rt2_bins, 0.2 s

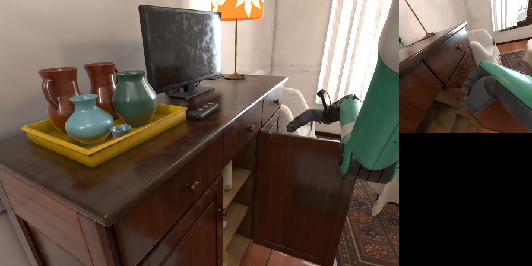R 333 -637 908, 75 15 -65, 11 -99 -10, 14, tips 22 39 154, 30 74 155, 6 74 155. Camera 179 407 1312, 49 -78 -39, -86 -51 -4

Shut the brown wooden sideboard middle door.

0 109 94 129 135 152 121 233 128 128 128 128 129 129 128 128 129
